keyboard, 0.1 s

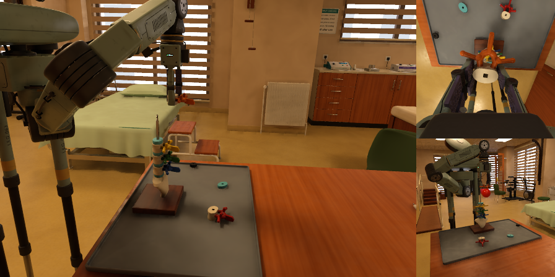R -98 159 850, 0 100 0, -4 0 -100, 42. Base. Camera 501, 1 32 95, 100 -2 0

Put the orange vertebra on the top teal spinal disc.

> a11 f2 s4 q2 x10
